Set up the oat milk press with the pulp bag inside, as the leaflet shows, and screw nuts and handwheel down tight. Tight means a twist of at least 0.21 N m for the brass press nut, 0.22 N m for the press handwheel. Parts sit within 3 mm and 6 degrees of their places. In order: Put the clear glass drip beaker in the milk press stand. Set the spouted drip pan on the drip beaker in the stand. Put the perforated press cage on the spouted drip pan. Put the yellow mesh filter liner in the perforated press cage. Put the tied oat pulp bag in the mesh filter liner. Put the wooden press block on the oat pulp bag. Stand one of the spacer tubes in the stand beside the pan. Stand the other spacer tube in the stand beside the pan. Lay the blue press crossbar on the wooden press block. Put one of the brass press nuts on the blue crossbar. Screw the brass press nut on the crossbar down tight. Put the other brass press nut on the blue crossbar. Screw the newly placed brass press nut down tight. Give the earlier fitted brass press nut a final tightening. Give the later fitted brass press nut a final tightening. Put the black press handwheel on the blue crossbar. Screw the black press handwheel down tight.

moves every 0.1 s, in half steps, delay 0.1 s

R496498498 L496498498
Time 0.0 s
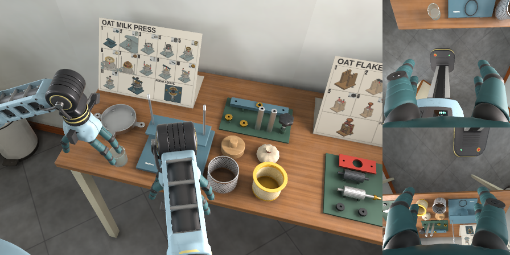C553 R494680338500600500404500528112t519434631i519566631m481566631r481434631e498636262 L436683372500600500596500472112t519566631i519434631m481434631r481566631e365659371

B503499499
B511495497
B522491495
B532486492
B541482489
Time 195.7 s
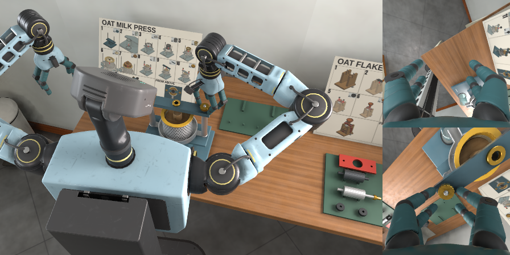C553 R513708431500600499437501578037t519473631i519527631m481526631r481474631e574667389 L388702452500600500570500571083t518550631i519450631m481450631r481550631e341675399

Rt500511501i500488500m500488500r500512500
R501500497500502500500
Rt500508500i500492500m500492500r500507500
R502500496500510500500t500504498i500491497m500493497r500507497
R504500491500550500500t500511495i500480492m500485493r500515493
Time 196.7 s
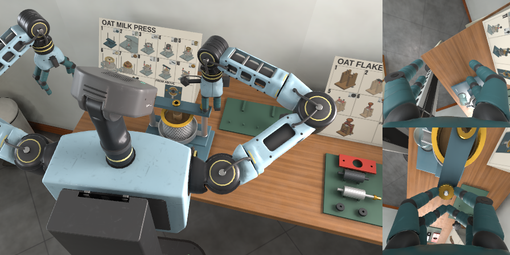C553 R514708428499600500518501598022t518481630i519519631m481505626r481495626e576665385 L388702452500600500570500571083t518550631i519450631m481450631r481550631e341675399

R488498477500654500500
R484498482500656500500
R482498485500656500500e493478500
R479498489500656500500e489474502
R478498495501654502500e486472504
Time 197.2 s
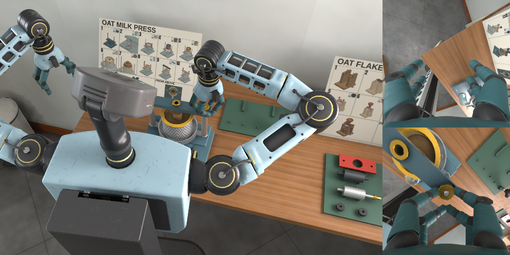C553 R511708425499600501596500528022t518481630i519519631m481505626r481495626e575662384 L388702452500600500570500571083t518550631i519450631m481450631r481550631e341675399

R477498500501654502500e484472508
R477498505501654502500e480470510
R480498510500656500500e476470515
R482498513500656500500e477470512
R486498516500650500500e478472511
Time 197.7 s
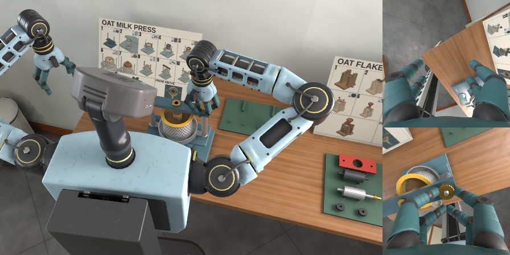C553 R506708426501600501568500427022t518482630i519520631m481505626r481495626e571656386 L388702452500600500570500571083t518550631i519450631m481450631r481550631e341675399

R492498514501622502500e483478506
R495498510503590501500
R498498508502564499500i499469485m500485492r500515492
R499498505500554500500
R499498505500550500500
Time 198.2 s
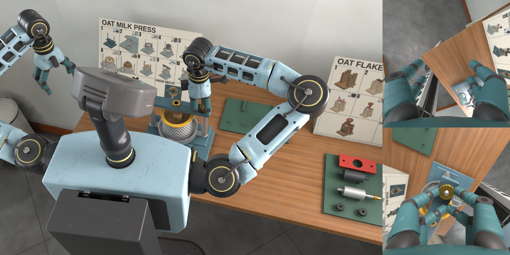C553 R505708429501600501508501400022t518482630i519520631m481505627r481495627e569652387 L388702452500600500570500571083t518550631i519450631m481450631r481550631e341675399

R500498504500548500500
R500498504502540499500
R501498502502530499500
R501498502502522499500
R501498502500518500500
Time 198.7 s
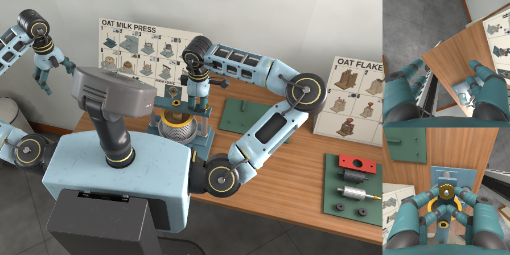C553 R505708430501600501481501402022t518482630i519519631m481505627r481495627e568651387 L388702452500600500570500571083t518550631i519450631m481450631r481550631e341675399

R500498500500516500500
R502498499500516500500
R502498499500516500500
R501500497500496500500t501518493i499469485
Ri499469484
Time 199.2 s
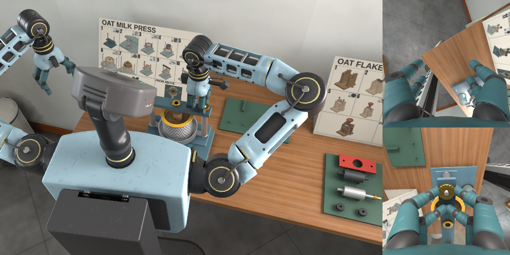C553 R505708430501600500472500404021t518482630i519519631m481505627r481495627e568651387 L388702453500600500570500571083t518550631i519450631m481450631r481550631e341675399

hold
hold
Ri499469485
R502498499500508500500t500524489i499461477m500477485r500522485
R504498502500524500500t500525488i499460475m500476483r500524483
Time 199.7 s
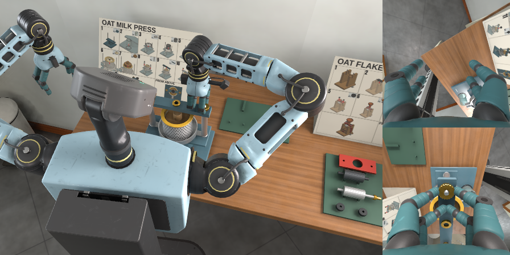C553 R505708430501600500475500403021t518482630i519519631m481505627r481495627e568651387 L388702452500600500570500571083t518550631i519450631m481450631r481550631e341675399

R504498502502530499500i499459474m500476483
R504498502502524499500t501525488i499459474m500476483
hold
R502498499
Ri499459474r500524483
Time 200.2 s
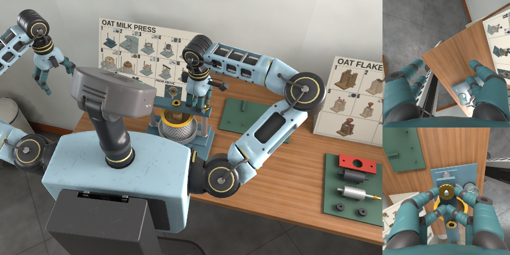C553 R505708431502600500463501407021t518482630i519519631m481505626r481495626e568651387 L388702452500600500570500571083t518550631i519450631m481450631r481550631e341675399

Ri499459474
R502498499501504502500i499459474
R503498501500516500500i499459474
R504498502500528500500i499459474
R504498502500526500500i499459474
Ri499459474
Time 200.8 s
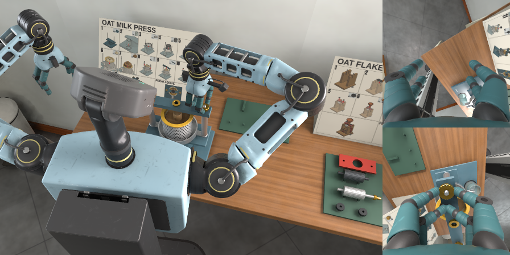C553 R505708431501600500453501412021t518482630i519519631m481505626r481495626e568651387 L388702452500600500570500571083t518550631i519450631m481450631r481550631e341675399

R502498499i499459474
Ri499459474
Ri499459474
Ri499459474
R502498499502506499500i499459474
R503498501502518499500i499459474
R503498501500522500500i499459474
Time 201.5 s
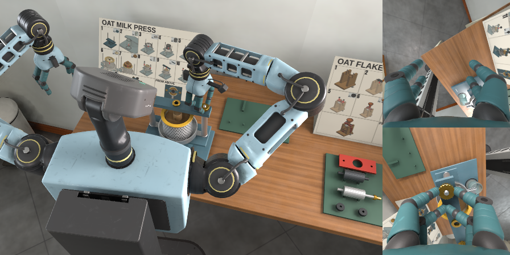C553 R506708431501600500449501414021t518482630i519519631m481505626r481495626e568651387 L388702452500600500570500571083t518550631i519450631m481450631r481550631e341675399

R503498501500518500500i499459474
Ri499459474
Ri499459473
Ri499459474
Ri499459473
R502498499500502500500i499459474
R503498501500512500500i499459473
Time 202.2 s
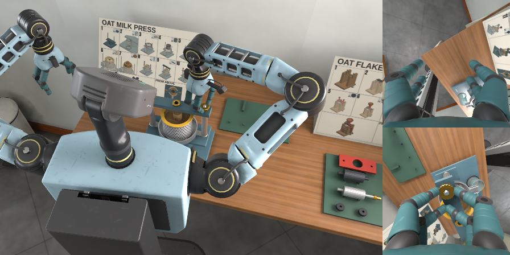C553 R506708432501600500443501418021t518482630i519519631m481505626r481495626e567650387 L388702452500600500570500571083t518550631i519450631m481450631r481550631e341675399

R503498501500522500500i499459473
R503498501500522500500i499459473
Ri499459473
Ri499459473
Ri499459473
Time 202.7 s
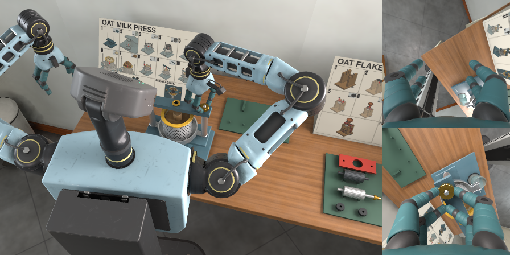C553 R506708432501600500435501424021t518482630i519519631m481505626r481495626e567650387 L388702452500600500570500571083t518550631i519450631m481450631r481550631e341675399

Ri499459473
Ri499459473
R502498499500508500500i499459473e496492498
R503498501500518500500i499459473
R503498501500522500500i499459473
Ri499459473
R502498499502510499500i499459473
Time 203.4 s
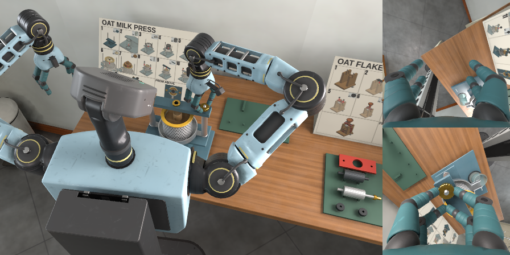C553 R506708432501600500428500430021t518482630i519519631m481505626r481495626e567649386 L388702452500600500570500571083t518550631i519450631m481450631r481550631e341675399

Ri498459473
Ri498459473
Ri498459473
Rt500519492i499467482m500481488r500519488
Rt500507498i499488496m500493497r500507497
Rt500499500i500501500m500501500r500499500
Rt501497500i500503500m500503500r500497500
R502496499t501495500i500505500m500505500r500495500
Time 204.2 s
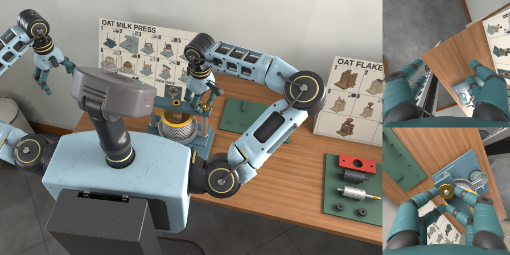C553 R506708432501600500427501432026t518480631i519522631m481507627r481493627e567649386 L388702452500600500570500571083t518550631i519450631m481450631r481550631e341675399

R501484497t500490500i500508499m500515502r500485502
R499468498500498500500t500492500m500517503r500484503
R487454498500482500500t500497500i500503500m500515503r500486503
R472450501498460501500m500509502r500491502
R444456504498424501500m500505501
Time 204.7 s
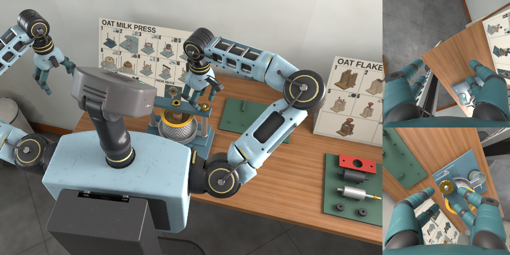C553 R505702432501600500433501426040t518472631i519528631m481525630r481476630e565647387 L388702452500600500570500571083t518550631i519450631m481450631r481550631e341675399

R419466505498394501500r500497501
R398476509498370501500e433490562
R389484509499358503500e424496567
R383492508499352503500r500499500e418504569
R380498507499352503500e413514569
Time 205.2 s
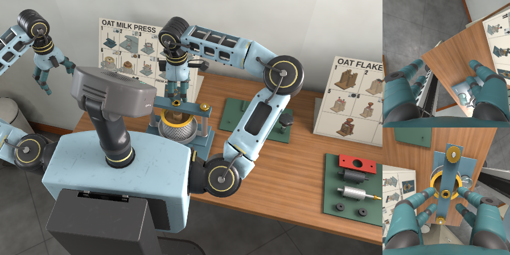C553 R485696435501600499514499401039t519472631i519528631m481527631r481473631e552645399 L388702453500600500570500571083t518550631i519450631m481450631r481550631e341675399

R380510507500358504500e409522565
R386518509500370504500
R405526506502400503500
R432528504502432503500
R463520501
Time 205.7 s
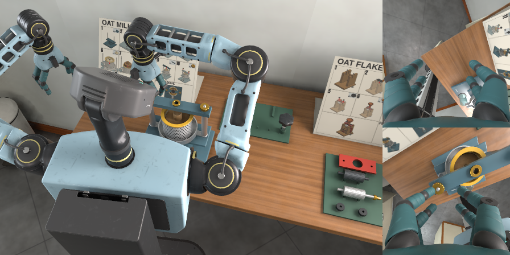C553 R463700437501600499583499444039t519472631i519528631m481527631r481472631e534650410 L388702453500600500570500571083t518550631i519450631m481450631r481550631e341675399

R486510499501486502500
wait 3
R501500497
hold
R504500495
hold
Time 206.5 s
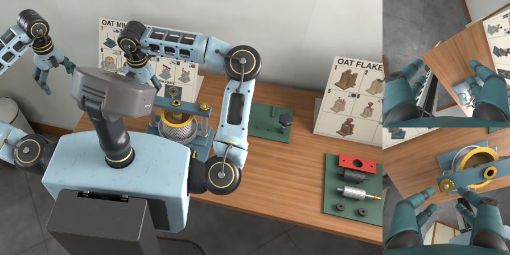C553 R461701437500600500586500450039t519472631i519528631m481527631r481472631e533651411 L388702453500600500570500571083t518550631i519450631m481450631r481550631e341675399

hold
hold
hold
R502512499
R503526498
R503536498
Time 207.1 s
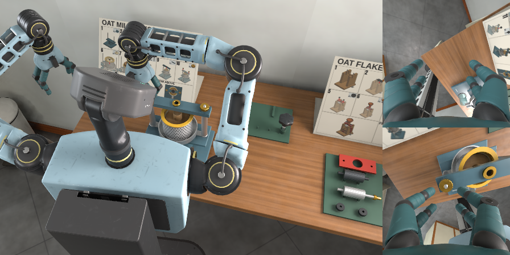C553 R461702437500600500586500450039t519472631i519528631m481527631r481472631e533651411 L388702452500600500570500571083t518550631i519450631m481450631r481550631e341675399

R503536498
R503526498
hold
hold
hold
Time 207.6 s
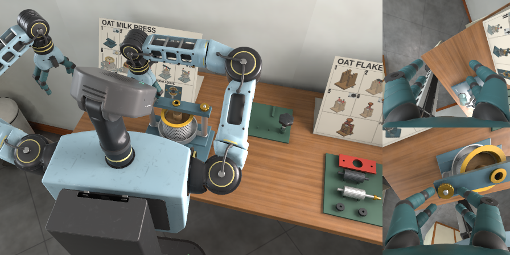C553 R461708437500600500586500450039t519472631i519528631m481527631r481472631e534653412 L388702453500600500570500571083t518550631i519450631m481450631r481550631e341675399

hold
Rt500511500i500488500m500489500r500512500
hold
R501500497501502502500t500511500i500488500m500489500r500512500
Rt500504498i500492497m500494498r500507497
Rt500513494i500477489m500482491r500519491
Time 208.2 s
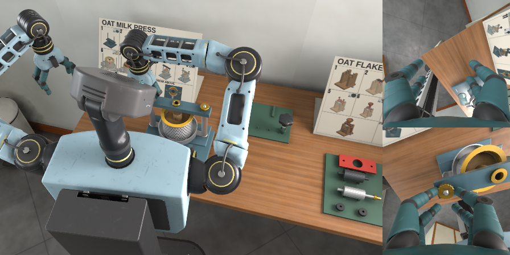C553 R461708437500600500586500449024t519480632i519520632m481516631r481484631e534653412 L388702453500600500570500571083t518550631i519450631m481450631r481550631e341675399

R502500499500504500500t500523488i500465479m500471482r500529481
R500498500500516500500t500525488i500464478m500472482r500527482
R498498501500528500500t500527487i500462477m500477485r500522485
R497498499500526500500m500477486r500522486
hold
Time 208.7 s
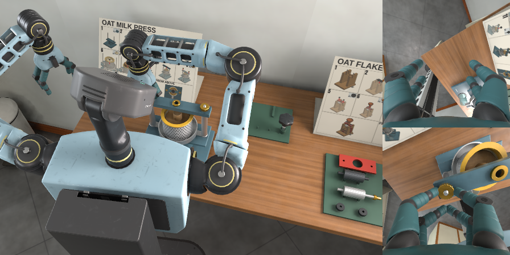C553 R461708437500600500581500441021t518481630i519518631m481505625r481495625e533653412 L388702452500600500570500571083t518550631i519450631m481450631r481550631e341675399

R501498497
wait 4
R503496498
hold
hold
R500496500500516500500
R498496501500530500500
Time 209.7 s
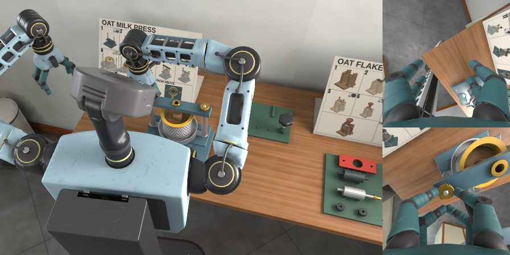C553 R461708437500600500578500438021t518481630i519518631m481505626r481495626e533653412 L388702453500600500570500571083t518550631i519450631m481450631r481550631e341675399

R498496501502530499500
hold
hold
R502496496501504502500
hold
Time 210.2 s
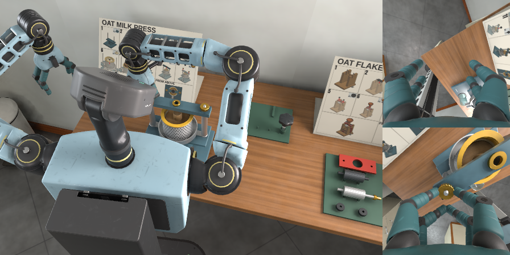C553 R460708438500600500569500428021t518481630i519518631m481505626r481495626e532652412 L388702453500600500570500571083t518550631i519450631m481450631r481550631e341675399

hold
hold
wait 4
R501496497500512500500
R502496499500522500500
R502496499502522499500
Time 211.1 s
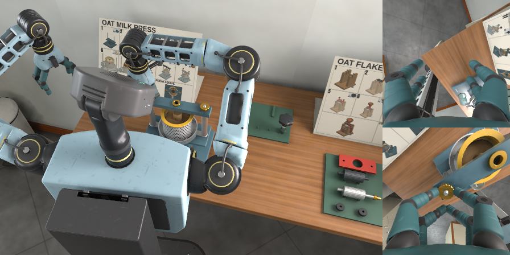C553 R460708438500600500567500425021t518481630i519518631m481505626r481495626e532652412 L388702453500600500570500571083t518550631i519450631m481450631r481550631e341675399

R501496497
hold
hold
hold
R502496499500512500500t501526488i499462476
